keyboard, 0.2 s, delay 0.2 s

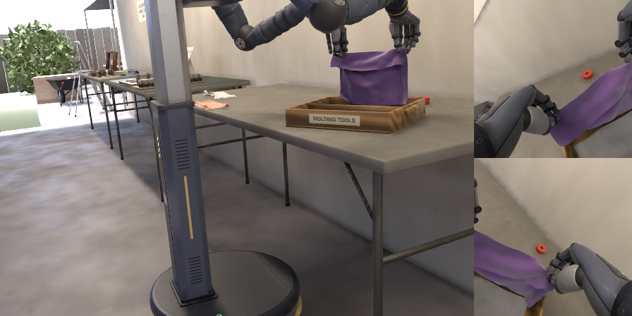R 516 66 1499, 6 98 17, 63 -17 75, 0, tips 16 44 122, 21 58 125, 4 56 125, -12 53 122, -27 54 109. L 357 73 1622, 17 98 9, -63 18 -75, 0, tips 15 -44 122, 21 -57 126, 4 -54 124, -12 -51 122, -27 -52 109. Base. Camera 1086, -2 25 97, 100 8 0

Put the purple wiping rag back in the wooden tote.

R> f12 L> d1 f12 w3
